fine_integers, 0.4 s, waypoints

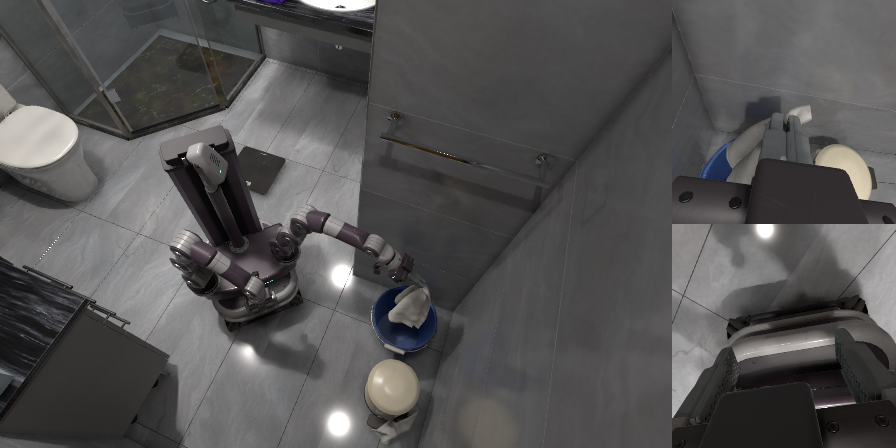R 286 15 388, 0 0 -100, 0 -100 0, 94. L 520 563 646, 66 54 -53, 67 -74 8, 4. Camera 878 92 1950, -46 19 -87, 39 92 0
28604,1486,38803,31396,-5,-7,9400,51981,56270,64561,-23365,-9546,-13356,376

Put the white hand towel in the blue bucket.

28604,1463,38801,31406,-5,6,9400,52105,56401,48406,-25804,-9470,-9733,0
